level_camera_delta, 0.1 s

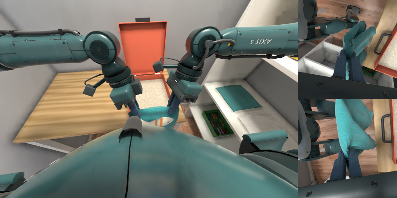R 75 298 180, -24 92 -33, -21 28 94, 8. L -39 298 166, 28 92 -27, -5 29 96, 7. Base. Camera 540, 0 80 60, 100 0 0

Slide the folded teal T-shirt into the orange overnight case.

R506510500499500500499 L506511500500500500498 B500500500
